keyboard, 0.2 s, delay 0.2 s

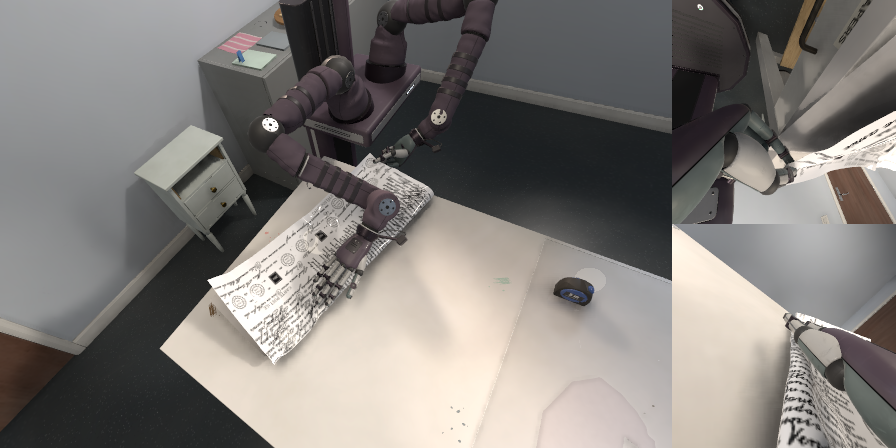R -75 873 400, -24 93 -27, -61 -36 -70, 32, tips 62 118 82, 27 160 110, 4 170 116, -18 161 112, -41 136 96. L 31 818 816, -92 -12 -38, 18 -98 -12, 0, tips 12 -34 140, 16 -42 141, 7 -38 65, -9 -36 58, -23 -35 52. Camera 1754, -11 81 57, 99 13 0

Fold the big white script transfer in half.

R> d5 f16 w6 x1
